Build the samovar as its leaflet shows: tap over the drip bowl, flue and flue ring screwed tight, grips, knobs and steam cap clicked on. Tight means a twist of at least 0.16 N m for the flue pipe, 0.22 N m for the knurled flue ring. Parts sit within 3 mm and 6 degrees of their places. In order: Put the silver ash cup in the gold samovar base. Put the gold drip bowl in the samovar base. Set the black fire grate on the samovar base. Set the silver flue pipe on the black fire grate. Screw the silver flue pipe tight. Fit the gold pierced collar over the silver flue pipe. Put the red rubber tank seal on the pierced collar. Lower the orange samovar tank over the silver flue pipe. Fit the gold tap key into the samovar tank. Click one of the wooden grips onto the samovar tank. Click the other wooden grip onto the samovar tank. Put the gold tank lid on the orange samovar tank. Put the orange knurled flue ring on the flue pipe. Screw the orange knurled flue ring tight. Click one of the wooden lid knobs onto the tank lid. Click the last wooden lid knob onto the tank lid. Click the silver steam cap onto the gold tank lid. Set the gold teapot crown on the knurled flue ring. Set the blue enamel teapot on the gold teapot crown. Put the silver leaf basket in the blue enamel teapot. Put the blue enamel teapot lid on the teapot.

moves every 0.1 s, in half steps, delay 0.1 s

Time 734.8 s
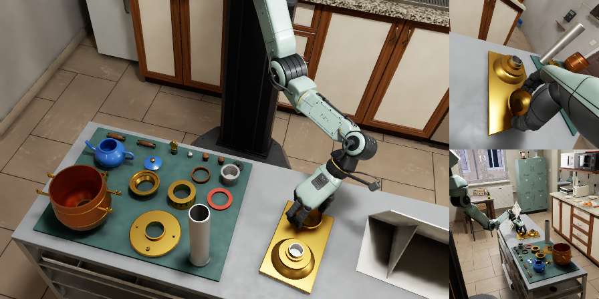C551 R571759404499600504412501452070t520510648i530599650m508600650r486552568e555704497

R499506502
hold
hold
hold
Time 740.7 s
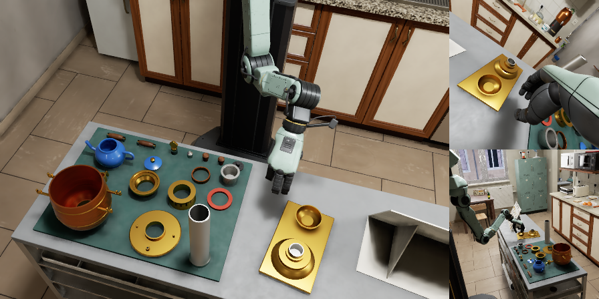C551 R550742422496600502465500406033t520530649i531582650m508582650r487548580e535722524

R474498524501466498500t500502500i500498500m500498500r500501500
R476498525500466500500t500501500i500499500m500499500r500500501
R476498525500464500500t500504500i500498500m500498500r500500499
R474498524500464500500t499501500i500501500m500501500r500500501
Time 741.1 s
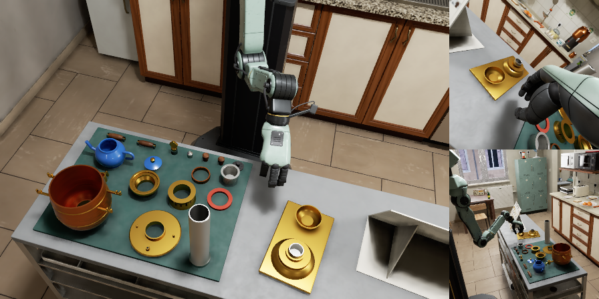C551 R544742429496600500495500400029t520531648i531579650m508579650r487548579e529725532

R474498524500466500500t500503500i500499500m500499500r500500499
R474502524500466500500t499500500i500501500m500501500r500500501
R476506525500466500500
R477510528503464499500t500499500
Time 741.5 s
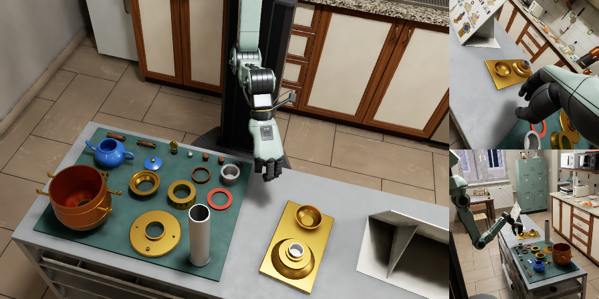C551 R538742433496600499519500402027t519533648i531579650m508579649r487548579e527725536

R477512528503464499500
R476510529500466500500
R478510530500466500500
R478510530502464501500
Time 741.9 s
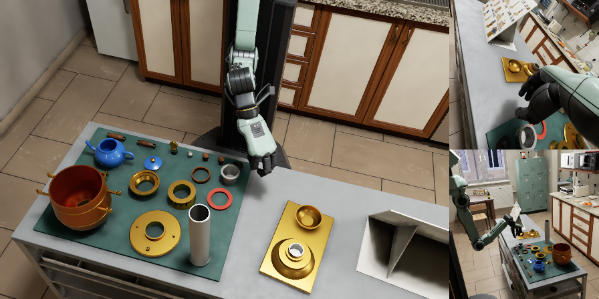C551 R533744439496600498545500411028t519532648i531580650m508579649r487548580e524726539

R477510528502464501500
R475510527502466501500
R473512531502466501500
R473512532503464499500
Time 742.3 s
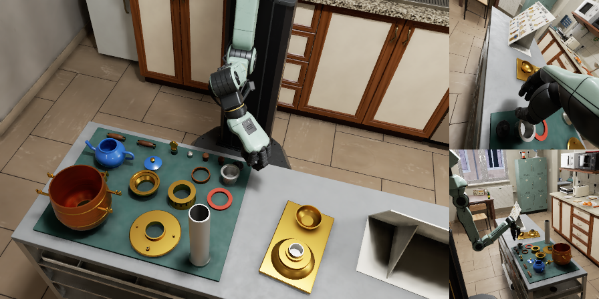C551 R527746446496600497568500427028t519532648i531580650m508579649r487548580e522726539

R472514530503464499500
R467526524502468501500
R467536520502472501500
R477534510502482501500
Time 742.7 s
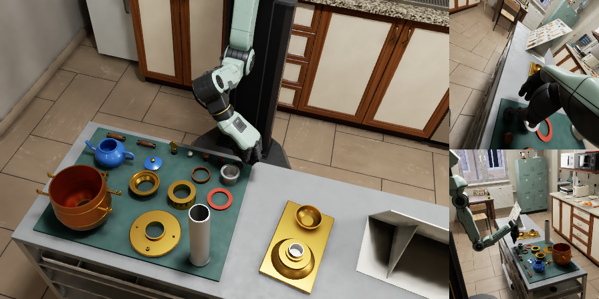C551 R520752452498600497586500449028t519532648i531580650m508579649r487548580e519726538

R492526505
R499514502
hold
R500500500
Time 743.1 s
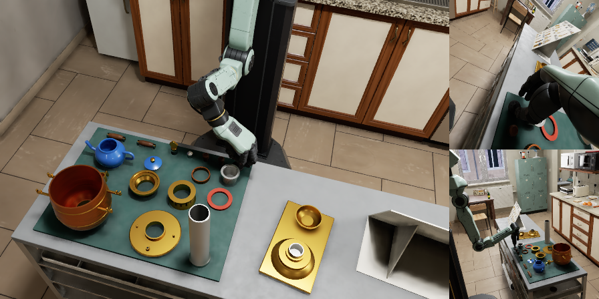C551 R519756453498600497587501451028t519532648i531580650m508579649r487548580e519726539

hold
hold
R500504500
R502510501
R502516501
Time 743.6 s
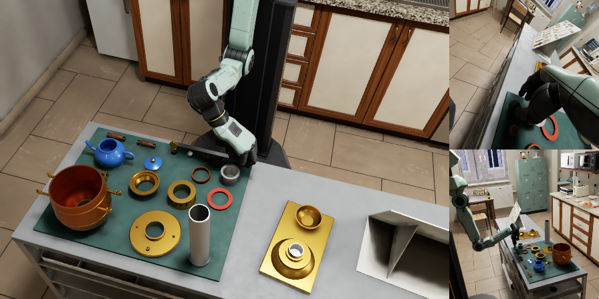C551 R519756453498600497587501451028t519532648i531580650m508579649r487548580e519726539

R503518499
R503520499
R500520500
R499516502
